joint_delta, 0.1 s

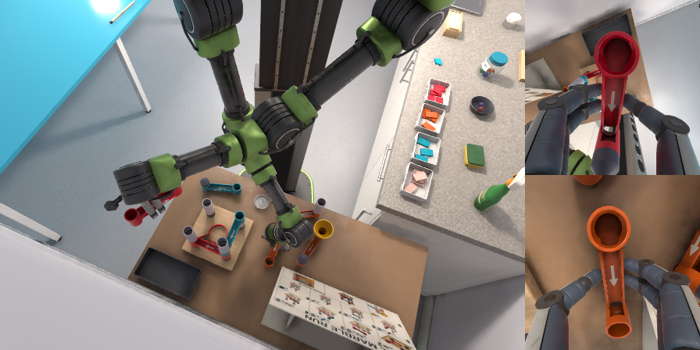R joints -36 15 51 -18 -98 -29, 408 -18 832, 2 6 -100, 37 93 6, 25, tips 0 -21 145, 12 21 146, -12 21 146. L joints -56 57 48 36 -96 107, 422 -381 1236, 4 3 -100, -71 -70 -6, 21, tips 0 19 144, 12 -18 146, -12 -18 146. Torso joints 843. Base. Camera 736 -95 2065, -45 1 -89, -3 100 3

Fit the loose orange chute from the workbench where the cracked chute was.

R500500503500498499483t500511496i500491497m500490497 L500500500500500500485t500482493i500518493m500519492
